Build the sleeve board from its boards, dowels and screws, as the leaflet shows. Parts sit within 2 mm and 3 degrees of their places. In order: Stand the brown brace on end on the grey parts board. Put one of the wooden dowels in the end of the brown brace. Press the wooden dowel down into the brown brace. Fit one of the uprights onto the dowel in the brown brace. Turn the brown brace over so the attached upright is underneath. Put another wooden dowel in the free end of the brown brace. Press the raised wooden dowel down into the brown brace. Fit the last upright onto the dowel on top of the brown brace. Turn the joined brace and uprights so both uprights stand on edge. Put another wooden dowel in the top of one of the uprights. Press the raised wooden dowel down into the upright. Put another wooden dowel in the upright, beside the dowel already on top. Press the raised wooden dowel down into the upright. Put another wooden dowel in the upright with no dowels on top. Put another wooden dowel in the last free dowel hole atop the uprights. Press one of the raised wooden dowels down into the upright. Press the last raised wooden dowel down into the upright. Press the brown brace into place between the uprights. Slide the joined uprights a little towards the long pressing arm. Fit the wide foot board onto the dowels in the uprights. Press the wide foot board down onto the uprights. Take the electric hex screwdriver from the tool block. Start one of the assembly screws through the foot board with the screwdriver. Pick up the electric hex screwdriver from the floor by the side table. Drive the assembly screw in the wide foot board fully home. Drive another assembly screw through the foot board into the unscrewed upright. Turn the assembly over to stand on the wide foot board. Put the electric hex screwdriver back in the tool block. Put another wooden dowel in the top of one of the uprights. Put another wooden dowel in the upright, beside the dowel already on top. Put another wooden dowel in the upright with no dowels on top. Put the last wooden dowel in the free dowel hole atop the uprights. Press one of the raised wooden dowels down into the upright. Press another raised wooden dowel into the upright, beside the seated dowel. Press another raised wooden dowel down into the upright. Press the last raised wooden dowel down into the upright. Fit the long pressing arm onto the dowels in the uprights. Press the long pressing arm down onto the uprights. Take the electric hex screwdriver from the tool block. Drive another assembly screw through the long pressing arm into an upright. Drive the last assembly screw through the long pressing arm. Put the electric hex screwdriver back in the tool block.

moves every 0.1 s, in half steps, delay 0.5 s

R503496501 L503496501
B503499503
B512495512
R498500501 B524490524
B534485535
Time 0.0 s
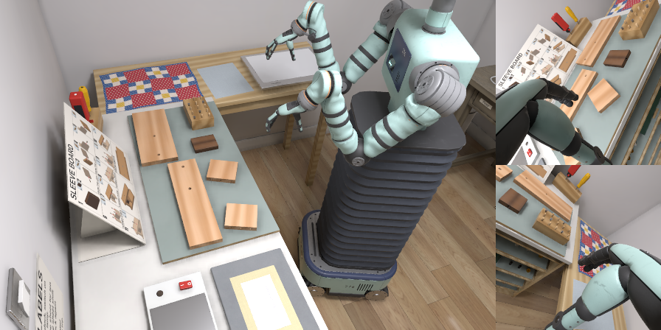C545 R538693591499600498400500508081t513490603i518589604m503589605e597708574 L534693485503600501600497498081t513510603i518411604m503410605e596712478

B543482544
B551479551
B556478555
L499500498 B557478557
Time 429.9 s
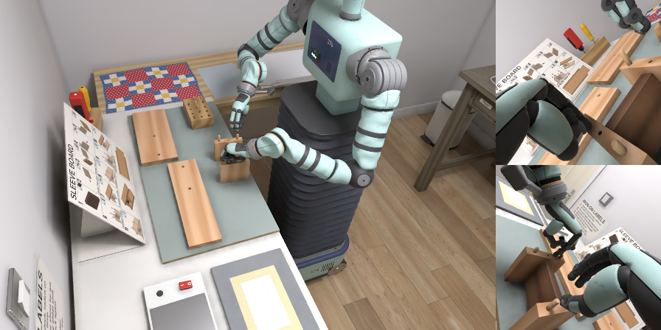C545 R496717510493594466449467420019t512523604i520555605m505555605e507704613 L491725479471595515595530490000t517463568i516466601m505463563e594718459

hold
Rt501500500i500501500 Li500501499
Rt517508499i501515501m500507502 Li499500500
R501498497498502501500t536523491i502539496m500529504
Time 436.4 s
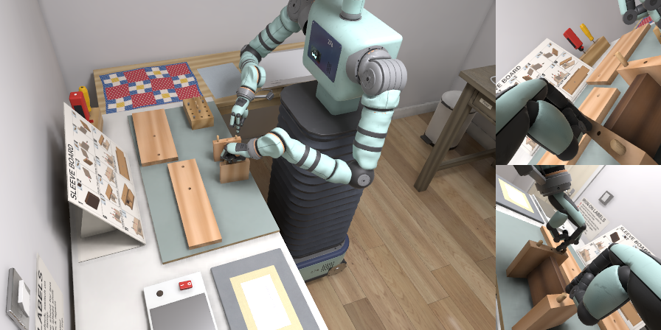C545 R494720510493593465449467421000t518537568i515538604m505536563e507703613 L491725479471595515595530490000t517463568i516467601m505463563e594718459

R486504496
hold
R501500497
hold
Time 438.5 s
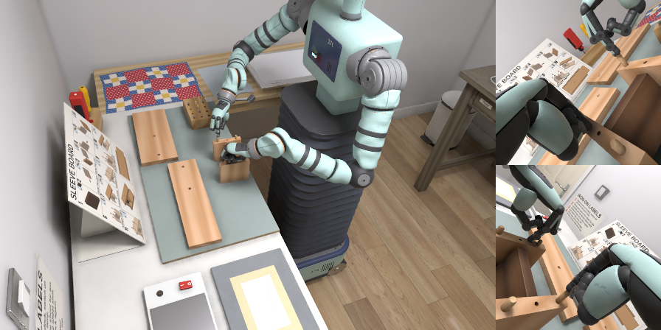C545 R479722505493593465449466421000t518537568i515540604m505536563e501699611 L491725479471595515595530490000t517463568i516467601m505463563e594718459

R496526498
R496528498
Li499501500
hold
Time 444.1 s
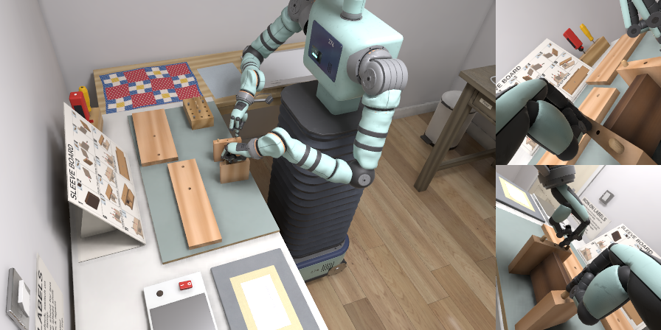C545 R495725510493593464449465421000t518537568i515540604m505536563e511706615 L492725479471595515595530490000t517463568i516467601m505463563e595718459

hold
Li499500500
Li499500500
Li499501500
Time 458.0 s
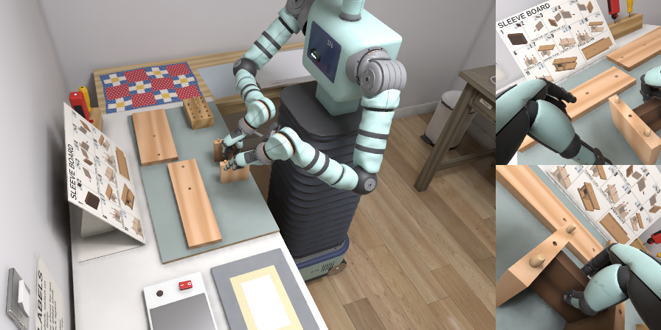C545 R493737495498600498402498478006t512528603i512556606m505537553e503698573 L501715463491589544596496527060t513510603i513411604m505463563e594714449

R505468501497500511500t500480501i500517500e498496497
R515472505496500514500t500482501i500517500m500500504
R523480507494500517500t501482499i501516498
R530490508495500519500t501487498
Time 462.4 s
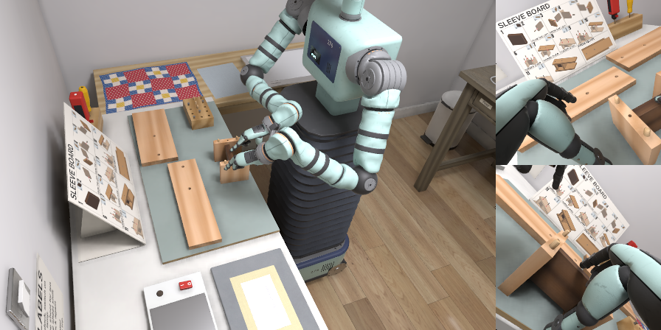C545 R504733498467594489408465480059t513490603i513587604m505536562e510704574 L501715463491589544596496527060t513510603i513411604m505463563e594714450

R497504502
R499506503
R501508502
R501510502
R502510503
R502510503
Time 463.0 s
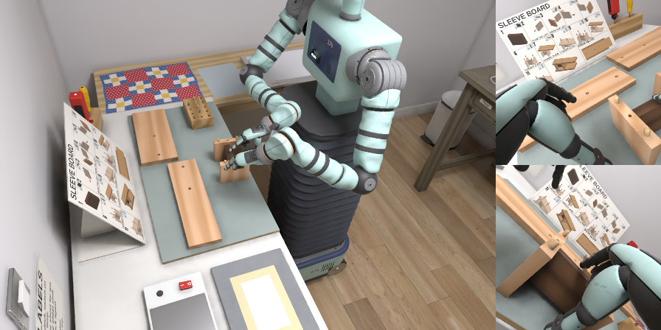C545 R503733498467594489408465480059t513490603i513588604m505536562e509703574 L501715463491589544596496527060t513510603i513411604m505463563e594714450

R502510503
R503508505i500497501
R503506505i500495502
R505504504i500493502
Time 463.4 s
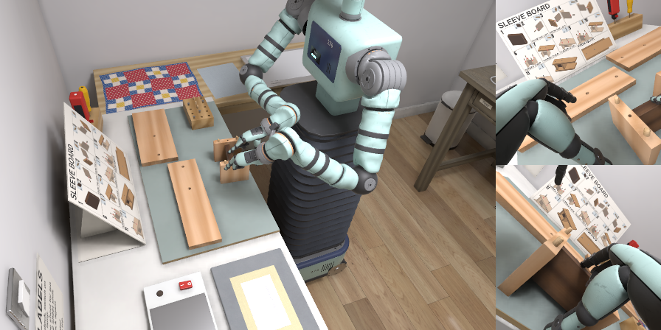C545 R503735498466593489409465480061t513490603i513591603m505536562e509704574 L501715463491589544596496527060t513510603i513411604m505463563e594714450

R505504504i500492503
R507504505i500491503
Ri500490504
R506504503i500488504
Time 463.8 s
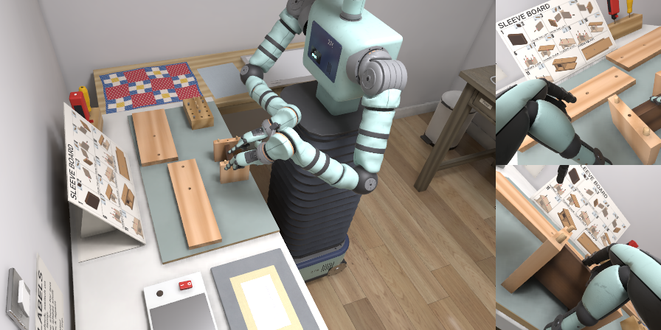C545 R503736498465593489409464480062t513490603i513594602m505536562e510704574 L501715463491589544596496527060t513510603i513411604m505463563e594714450

Ri500487504
Ri500486505
Ri500484505
Ri500483505
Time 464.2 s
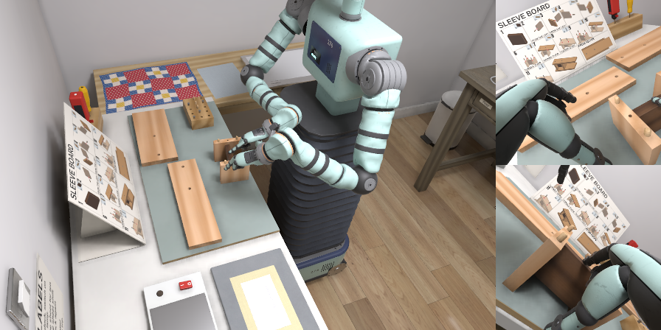C545 R504736498465593489409464480063t513490603i513594602m505536562e511705574 L501715463491589544596496527060t513510603i513411604m505463563e594714450

Ri501482506
Ri501481506
Ri501480506
Ri501480506
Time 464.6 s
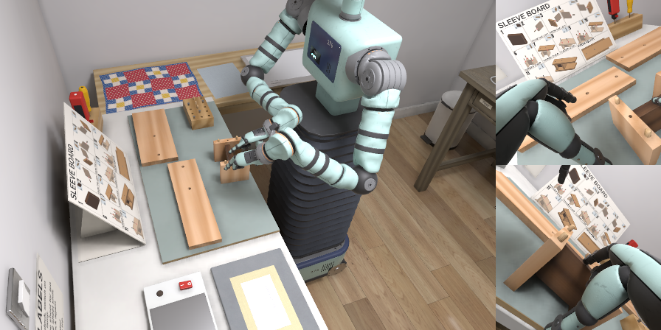C545 R504736498466593489409464480063t513490603i513595601m505536562e511705574 L501715463491589544596496527060t513510603i513411604m505463563e594714450

Ri501479505
Ri500479505
Ri500479505
R505506504i500478505
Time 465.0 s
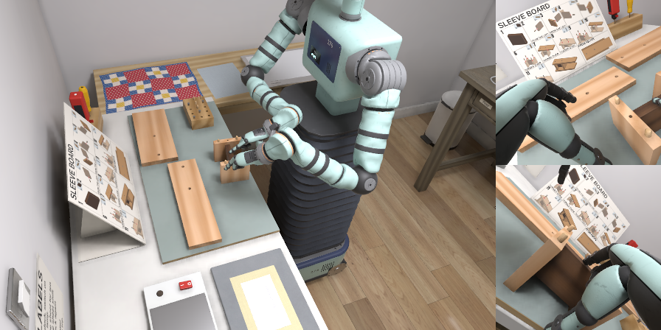C545 R504736498465593489409464480062t513490603i513593602m505536562e511705574 L501715463491589544596496527060t513510603i513411604m505463563e594714450

hold
Ri501477505
hold
Ri501476505
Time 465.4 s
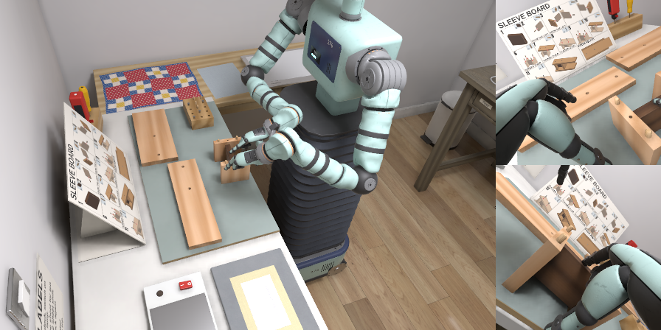C545 R504736498465593489409463480062t513490603i513592603m505536562e511705574 L501715463491589544596496527060t513510603i513411604m505463563e594714450

hold
Ri501475505
hold
hold
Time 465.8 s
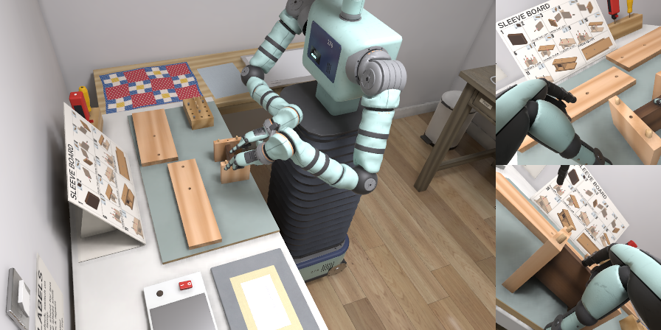C545 R504736498465593489409463480061t513490603i513592603m505536562e511705574 L501715463491589544596496527060t513510603i513411604m505463563e594714450

hold
hold
hold
hold
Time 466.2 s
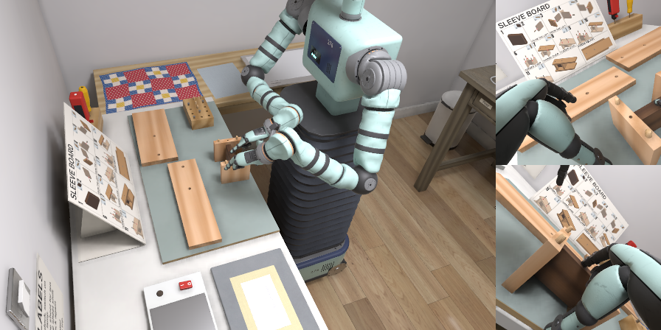C545 R504735498465593489409463480060t513490603i513590604m505536562e511705574 L501715463491589544596496527060t513510603i513411604m505463563e594714450

hold
Ri500478504
hold
Ri501479504
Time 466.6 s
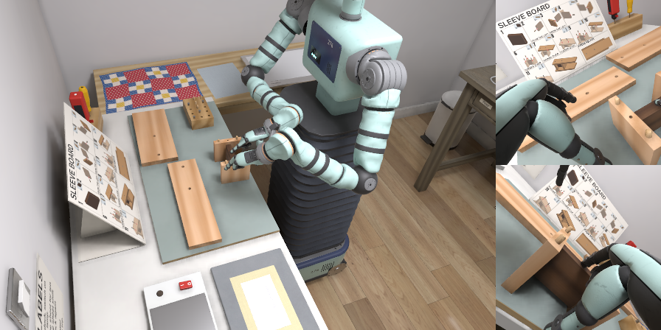C545 R504735498464593489409463480060t513490603i513589604m505536562e511705574 L501715463491589544596496527060t513510603i513411604m505463563e594714450

hold
Ri501480504
hold
R502512503i501481504
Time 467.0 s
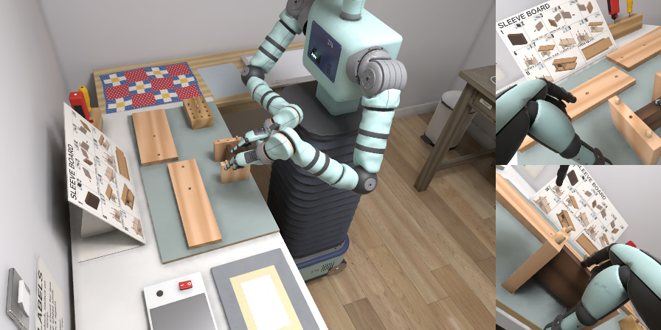C545 R504735498464593488409463480060t513490603i513589604m505536562e511705574 L501715463491589544596496527060t513510603i513411604m505463563e594714450

R504514502
R505518504i501482504
R506522506e498498501
R506524506
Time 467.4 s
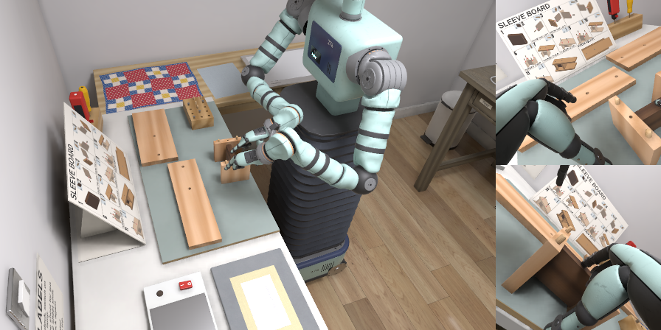C545 R505735498464593488409463480060t513490603i513589604m505536562e511705574 L501715463491589544596496527060t513510603i513411604m505463563e594714450

R505522504i501479505
R505522504i501477506
R505520504
R505518504
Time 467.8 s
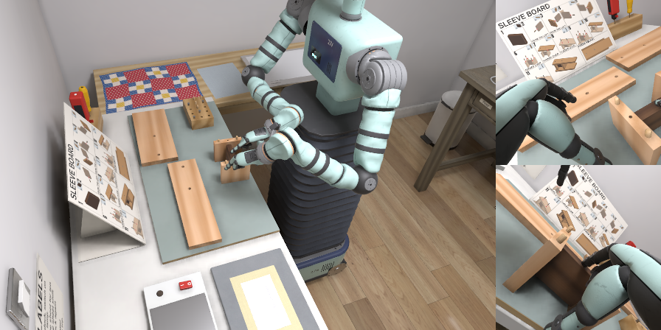C545 R505736498464592488410462480062t513490603i513592603m505536562e511705574 L501715463491589544596496527060t513510603i513411604m505463563e594713450

Ri501474508
hold
Ri501474508
hold
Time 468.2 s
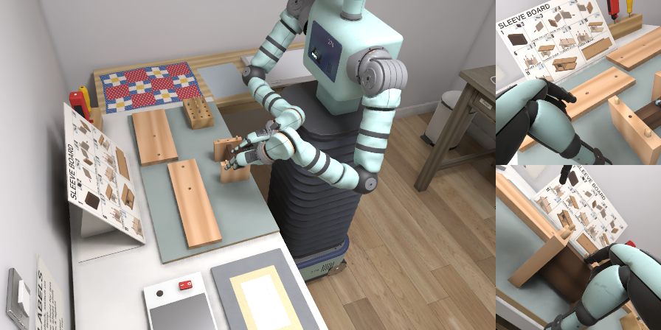C545 R506737499463592488410461480065t513490603i513598600m505536562e512705574 L501715463491589544596496527060t513510603i513411604m505463563e594713450

R500514504
hold
hold
hold
hold
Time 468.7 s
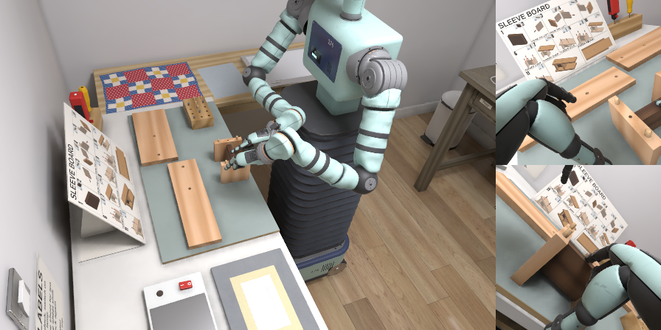C545 R507738499463592488410461480065t513490603i513599599m505536562e512705574 L501715463491589544596496527060t513510603i513411604m505463563e594713450

hold
Ri501474508
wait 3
Ri501475508
hold
hold
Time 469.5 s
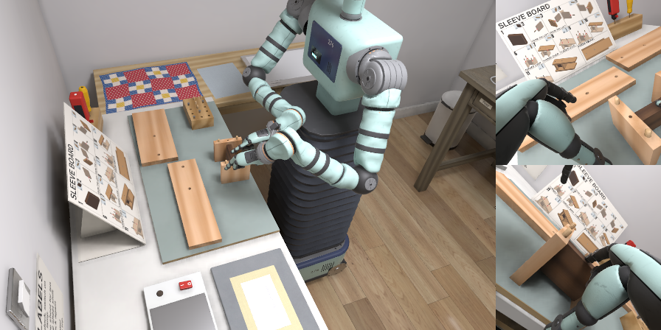C545 R507738499463592488410461480065t513490603i513599599m505536562e512705574 L501715463491589544596496527060t513510603i513411604m505463563e594713450

hold
hold
hold
hold
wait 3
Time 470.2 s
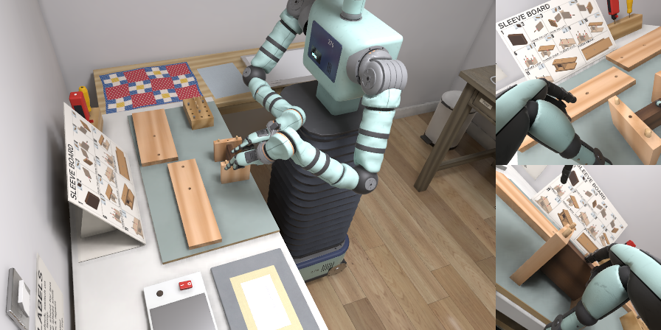C545 R507738499463592488410461480065t513490603i513599599m505536562e512705574 L501715463491589544596496527060t513510603i513411604m505463563e594713450

hold
hold
hold
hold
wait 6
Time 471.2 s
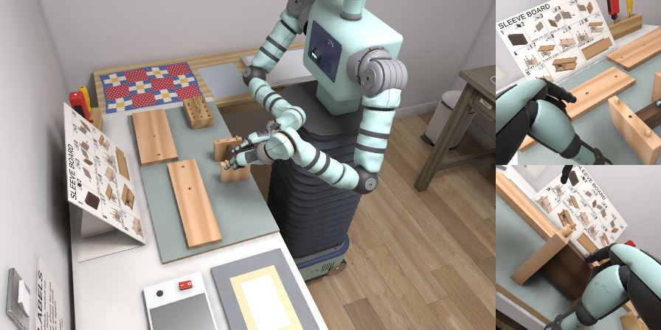C545 R507738499463592488410461480065t513490603i513599599m505536562e512705574 L501715463491589544596496527060t513510603i513411604m505463563e594713450

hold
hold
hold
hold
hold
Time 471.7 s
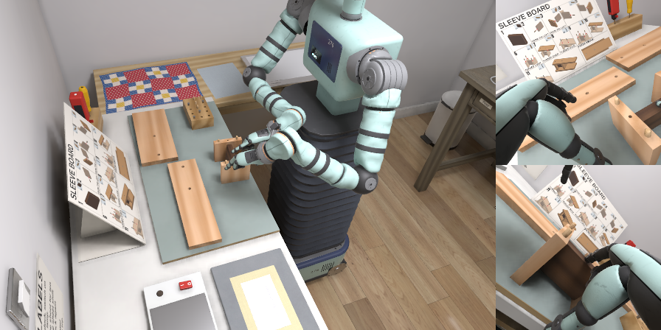C545 R507738499463592488410461480065t513490603i513599599m505536562e512705574 L501715463491589544596496527060t513510603i513411604m505463563e594713450

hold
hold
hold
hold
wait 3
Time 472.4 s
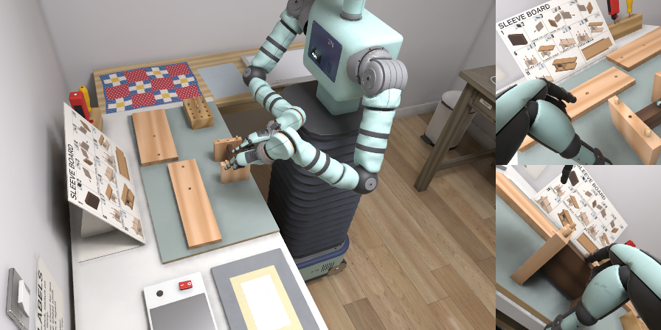C545 R507738499463592488410461480065t513490603i513599599m505536562e512706574 L501715463491589544596496527060t513510603i513411604m505463563e594713450

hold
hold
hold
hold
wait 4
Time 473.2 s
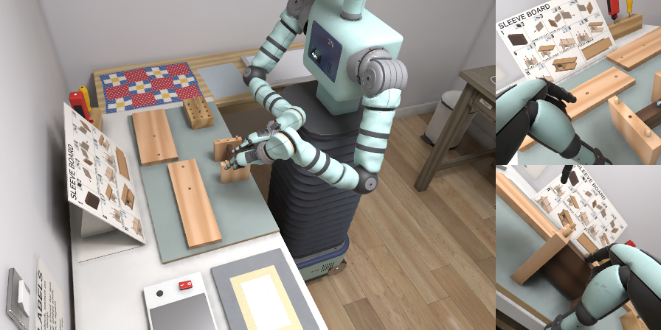C545 R507738499463592488410461480065t513490603i513599599m505536562e512706574 L501715463491589544596496527060t513510603i513411604m505463563e594713450

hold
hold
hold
R496514500
R493514500
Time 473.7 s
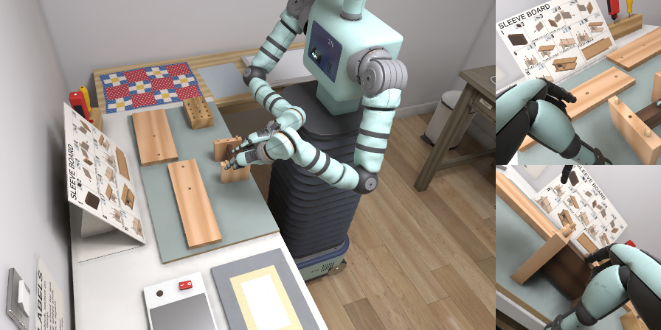C545 R507738499463592488410461480065t513490603i513599599m505536562e512706574 L501715463491589544596496527060t513510603i513411604m505463563e594713450

R491514501
R489516502
R489516502
R491516501
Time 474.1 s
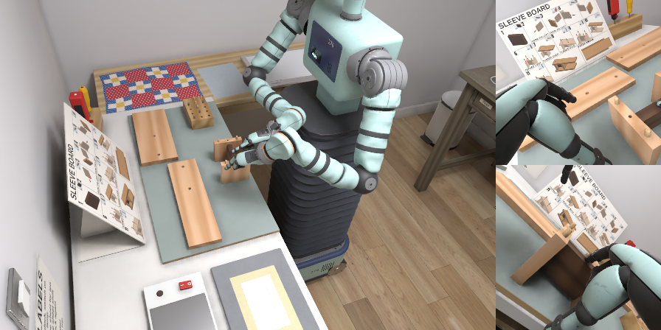C545 R507737499463592488410461480065t513490603i512598599m505536562e512705574 L501715463491589544596496527060t513510603i513411604m505463563e594713450

hold
Ri503477506
Ri503477507
hold
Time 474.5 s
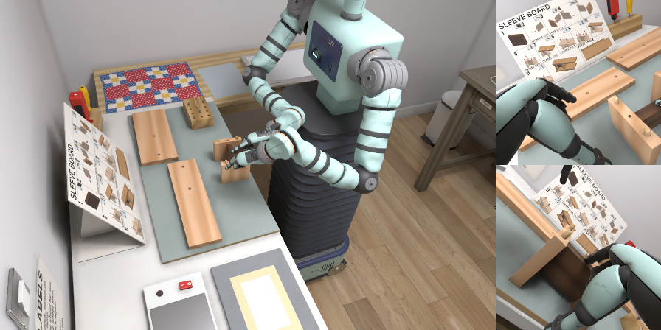C545 R506737498463592488410461480064t513490603i512597600m505536562e511705574 L502715464491589544596496527060t513510603i513411604m505463563e594713450

hold
hold
hold
hold
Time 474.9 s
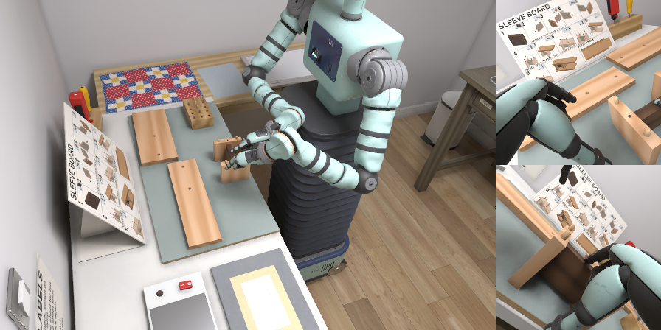C545 R506737498463592488410461480064t513490603i513596600m505536562e511705574 L501715464491589544596496527060t513510603i513411604m505463563e594713450

hold
R494506501
R491494501
R490484499
R493476500e492494498
R495474503499500491500
R494476506498500492500
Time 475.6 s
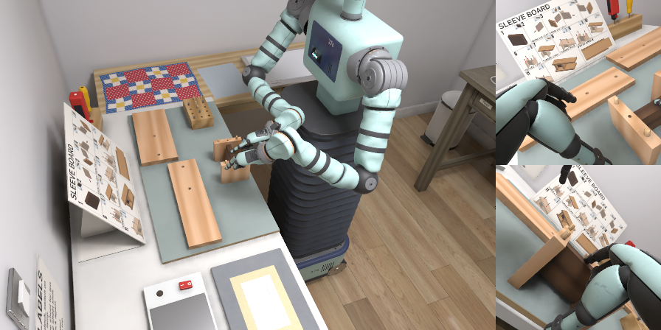C545 R506737498463592488410461480064t513490603i513596601m505536562e511705574 L501715464491589544596496527060t513510603i513411604m505463563e594713450

R497484506i499506499
Ri498513497
Ri498513497
Ri499509497
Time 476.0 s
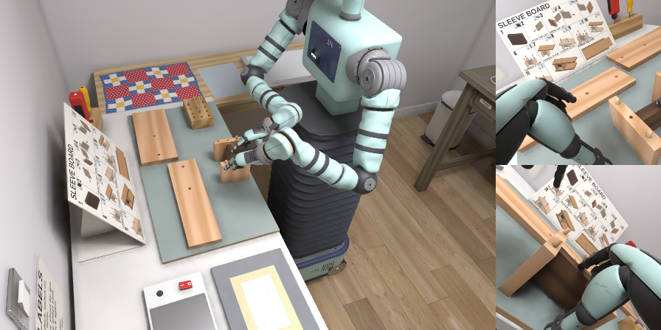C545 R503733498466594489409465480054t513490603i515577607m505536562e510704574 L501715463491589544596496527060t513510603i513411604m505463563e594714449

hold
hold
R492474510493498492500t500505502i500498501 Lt500495501i500502500
R478450518488496484500t500513502i500494501e466484529 L502498503t500488501i500507501
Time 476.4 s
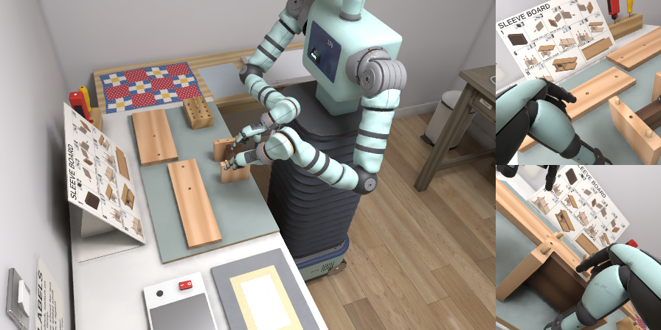C545 R503730499469594488408467480058t513490603i513585605m505536562e509704575 L501715463491589544596496527060t513510603i513411604m505463563e594714449

R470444524486496480500t500517501i500489500 L500502507t500484501i500511501
R466450529485496479500t500513500i500489500 L499506510t500487500i500514501
R462466541484494477500t500509499i500490499 L500512512t500488500i500514500
R460482554482494473500i500489500e458466590 L500518516497498499500t500494500i500512500
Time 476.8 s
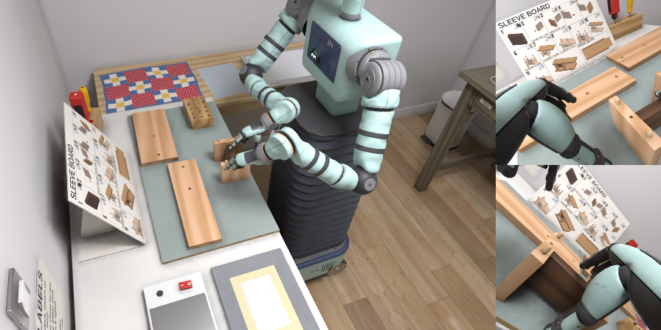C545 R502728499472595486407469480058t513490603i513586605m505536562e508704577 L501715463491589544596496527059t513509603i513412604m505463563e594714449

R461490560482496473500t500507500i500495500 L497526523495498499500t500493500i500505500
R465496560483496475500i500495500 L496534528t500495500i500505500
R475518545486496480500i500497500 L496538528497500499500t500499500i500501500m500500499
R484538524490496487500t500499500i500498500 L497538527497498499500i500502500e504514535
